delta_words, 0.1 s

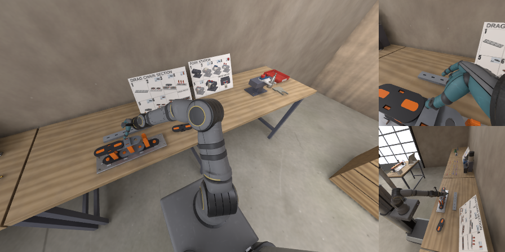R -359 542 437, -61 74 -28, -42 1 91, 48, tips 13 -3 104, 13 80 105, 5 36 62. Base. Head -26 49. Camera 686, 0 75 66, 100 0 0

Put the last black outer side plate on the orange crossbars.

R right 46 down 4 away 45 cw 2 tipleft 1 open 1t500500500i500501500m500501499 B500500500 E501500
